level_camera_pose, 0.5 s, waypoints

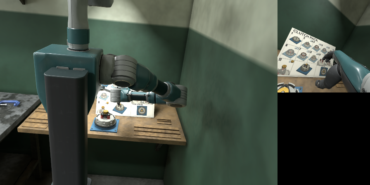R -56 564 1252, -2 82 57, 36 -52 77, 72, tips 15 3 124, 24 91 125, 7 90 125, -10 40 66, -21 40 59. Base. Camera 757, 3 38 92, 100 -9 0
R486641563498582557536448577072t500500500i500500500m500500500r500500500l500500500 B500500500

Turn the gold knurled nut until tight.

done
